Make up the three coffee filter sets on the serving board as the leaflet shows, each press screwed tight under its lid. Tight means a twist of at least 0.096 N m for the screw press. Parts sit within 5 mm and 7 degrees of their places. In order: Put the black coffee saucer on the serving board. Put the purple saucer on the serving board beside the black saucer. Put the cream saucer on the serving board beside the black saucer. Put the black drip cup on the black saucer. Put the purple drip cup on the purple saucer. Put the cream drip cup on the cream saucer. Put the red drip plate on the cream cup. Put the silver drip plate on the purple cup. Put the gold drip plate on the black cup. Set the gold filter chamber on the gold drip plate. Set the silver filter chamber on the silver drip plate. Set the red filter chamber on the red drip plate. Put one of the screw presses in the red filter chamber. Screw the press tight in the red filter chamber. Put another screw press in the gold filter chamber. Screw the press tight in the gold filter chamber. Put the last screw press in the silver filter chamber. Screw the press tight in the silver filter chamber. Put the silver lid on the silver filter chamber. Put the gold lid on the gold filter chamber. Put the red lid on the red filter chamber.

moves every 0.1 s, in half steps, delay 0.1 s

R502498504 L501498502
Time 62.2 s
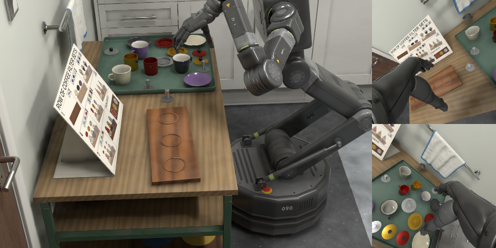C535 R487700778500600500401500490096t515488623i521606624m504606625r487607622l472604602e503688850 L503711674500600500599500510096t515512623i521394624m504394625r487393622l472396602e557719630

L509502491500504500500e530496488
L519508472500512500500e579486474
R503498501 L527512458500516500500e612478467
L528510455500518500500e617470473
L526508463500518500500e627442482
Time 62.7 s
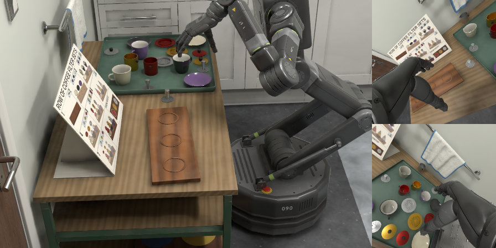C535 R487700778500600500401500490096t515488623i521606624m504606625r487607622l472604602e503688850 L507714667500600500600500501096t515512623i521394624m504394625r487393622l472396602e575715625

L522506470498518501500e643398491
L525508466498518501500e662362515
L533514451500522500500
L539518438503524501500
L539518438504524503500
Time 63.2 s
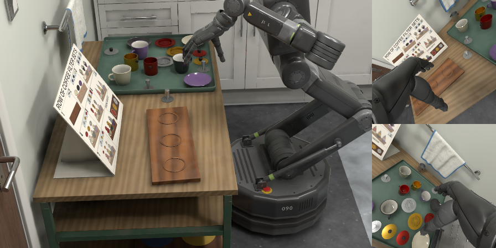C535 R487700778500600500401500490096t515488623i521606624m504606625r487607622l472604602e503688850 L515718655501600500598499482096t515512623i521394624m504394625r487393622l472396602e608691628

L533512451502518504500
L518506474
hold
hold
L501498502499500498500
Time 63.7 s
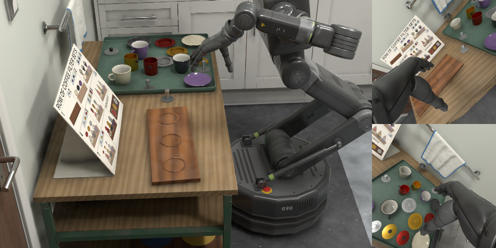C535 R487700778500600500401500490096t515488623i521606624m504606625r487607622l472604602e503688850 L518719650499600500597501476096t515512623i521394624m504394625r487393622l472396602e616689631

L501498502
hold
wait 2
Ri501500500m501500500r500484501l500495502
Ri502500500r500456492l502471507
Rm502500500r502437465l506442492
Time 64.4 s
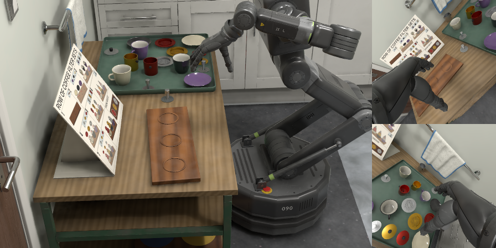C535 R487700778500600500401500490096t515488623i522605624m505606625r487588622l472596606e503688850 L518719650500600500597500476096t515512623i521394624m504394625r487393622l472396602e615689631

Rr503451448l507441464
Ri501500500r502477456l505465455
Rl501491465
Rr500500495l500500488
R499500503t500501500i500496501m500498500r500501496l501501494
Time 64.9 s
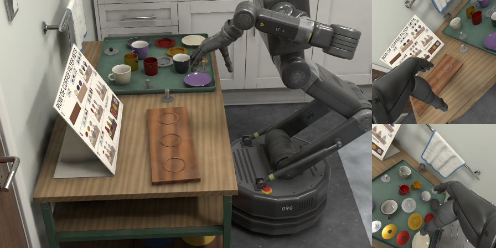C535 R487700778500600500401500490096t515488623i524605624m506606625r490540569l478538562e503688850 L518719650500600500597500476096t515512623i521394624m504394625r487393622l472396602e615689631

R484510509501492497500t500507501i500490501m500493500e509502520
R464526517502484495500t500511501i500486501m500488500e521502543
R442544531501474490500t500515501i500488500m500488500r500500499e530516564
R428558539501466488500t500513500i500489500m500488500e524540557
R418566542501462486500t500512500i500489500m500488500e516556546
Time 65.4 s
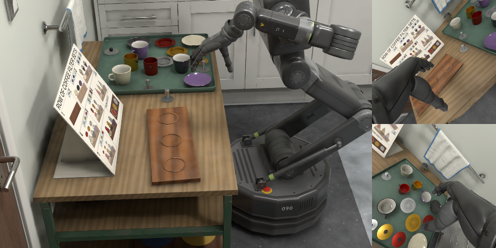C535 R478707783506600502403506475073t515503624i523589625m506592625r490540566l479540559e507691859 L518719650500600500597500476096t515512623i521394624m504394625r487393622l472396602e615689631

R414572542504460486500t500513500i500489500m500488500e510556531
R417572540505460488500t500514500i500489500m500488500
R421572543505458488500t500511500i500488500m500488500
R422576542508458489500t500510500i500488500m500488500e494554497
R422580540508460489500t500509500i500489500m500488500
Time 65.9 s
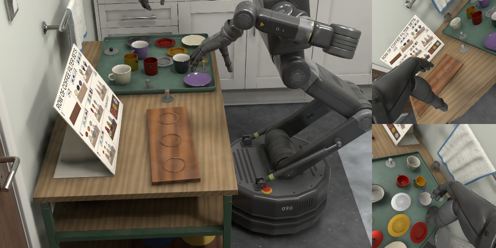C535 R460723791515598509417517448040t515519624i524573626m506575625r490540566l479539559e508703863 L518719650500600500597500476096t515512623i521394624m504394625r487393622l472396602e615689631

R421584535509460491500t500509500i500494500m500493500
R424584532509460491500t500503500i500496500m500495500
R432586530511460492500t500503500m500497500
R444588528511460492500t500502499i500497499m500498499
R458586523511462494500t501513497i499493498m500494498r500500498l500500499
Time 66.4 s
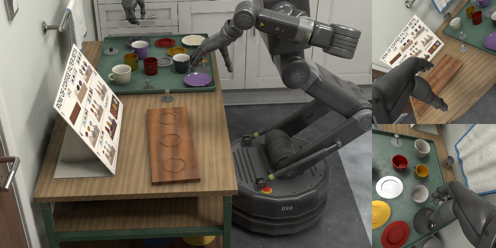C535 R441745800519595524443531424021t515528624i524563626m506564625r490540566l479539559e503712855 L518719650500600500597500476096t515512623i521394624m504394625r487393622l472396602e615689631

R465584519509464495500t500502500i500501500m500499500r501500500l500499500
R477572512510470497500t501507498i500497499m500496499r500500499l500500499
R490560507508478498500t499495502i501504501m500502501r500500501l500500501
R499536503504486500500
hold
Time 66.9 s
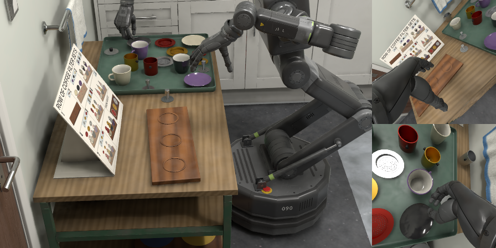C535 R436761803516593534461537416013t515533624i524561625m506561625r490540566l479539559e500717848 L518719650500600500597500476096t515512623i521394624m504394625r487393622l472396602e615689631

hold
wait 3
R502496504
R503496505
hold
hold
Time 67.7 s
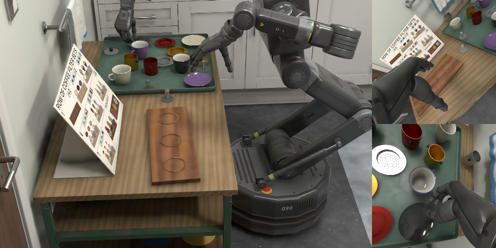C535 R436762803515593534462537415018t515530625i524563625m506563625r490540566l479539560e500717849 L518719650500600500597500476096t515512623i521394624m504394625r487393622l472396602e615689631

hold
R502520504
R503542505e503514505
R502554508
R501546506
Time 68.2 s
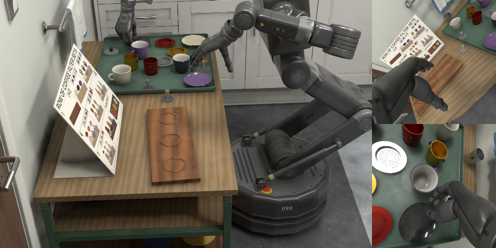C535 R436768804515593534462538415018t515530625i524563625m506563625r490540566l479539560e501720849 L518719650500600500597500476096t515512623i521394624m504394625r487393622l472396602e615689631

R501532506
R505520509
R508508514
R509502516t500505500i500497500m500498500
R508500514t500507500i500495500m500495500
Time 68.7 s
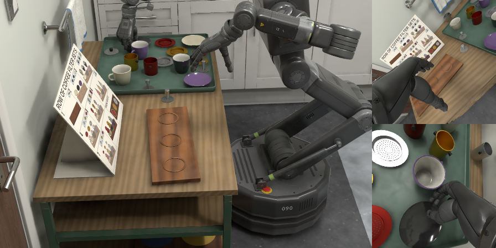C535 R437774807515593534462537415015t515532625i524562625m506562625r490540566l479539560e502722851 L518719650500600500597500476096t515512623i521394624m504394625r487393622l472396602e615689631

R506500511t500507500i500495500
Rt500506500i500495500m500495500
Rt500506500i500494500m500495500
Rt500506500i500494500m500495500
Rt500503499i499498499m500499499
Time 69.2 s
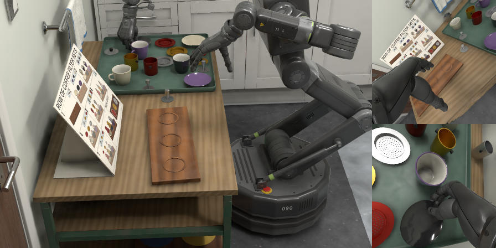C535 R437774807515593534462537415003t515538626i525556626m506556626r490540566l479539560e502722852 L518719650500600500597500476096t515512623i521394624m504394625r487393622l472396602e615689631

Rt501514495i498494497m500496497r500500499l500500499
Rt503524489i497490495m500491495r500500497l500500497
Rt504530485i497486494m499487493l501500497
Rt504528486r500500497
Rt504527487r500500497l501501498
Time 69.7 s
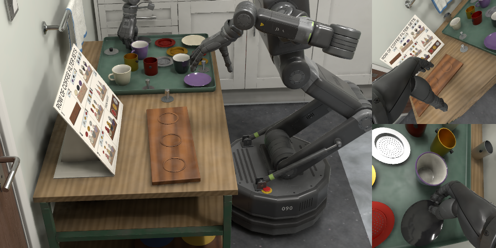C535 R437774807515593535462538415000t515542624i524555625m506556625r490540563l479539557e502722852 L518719650500600500597500476096t515512623i521394624m504394625r487393622l472396602e615689631

R500494500504500498500l501500498
R500486500513500495500r500500497l500500498
R500478500522500490500r500500497l500500498
R502472499527500488500
R499464498533500485500r500501497l500501498
